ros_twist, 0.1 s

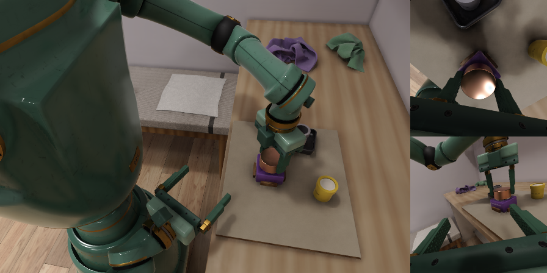R 304 -15 75, 53 85 0, 85 -53 0, 110. L 457 78 72, 0 0 -100, 55 -83 0, 57. Base. Camera 369 -338 601, -11 66 -74, 99 13 -4

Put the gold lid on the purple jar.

right_twist: {linear: {x: 0.000, y: 0.000, z: 0.000}, angular: {x: 0.00, y: 0.00, z: 0.00}}
right_gripper: {position: 0.110}
left_twist: {linear: {x: 0.000, y: 0.000, z: -0.005}, angular: {x: 0.00, y: 0.00, z: -0.70}}
left_gripper: {position: 0.047}
cmd_vel: {linear: {x: 0.000, y: 0.000}, angular: {z: 0.00}}
